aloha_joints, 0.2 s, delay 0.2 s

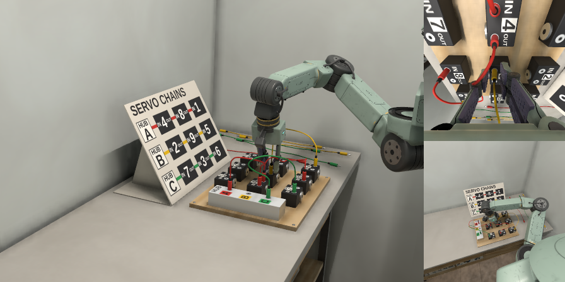R joints 44 114 -79 120 -67 103 -13, 590 72 81, -2 -29 -96, 100 -1 -1, 22. Torso joints 601. Base. Camera 175 1447 604, 38 -87 -30, -91 -41 3
[0.771, 1.991, -1.386, 2.095, -1.167, 1.799, -0.221, 0.18, 0.601, 0.000, 0.000, 0.000]

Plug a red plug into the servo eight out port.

[0.775, 2.005, -1.363, 2.081, -1.146, 1.815, -0.231, 0.18, 0.601, 0.000, 0.000, 0.000]
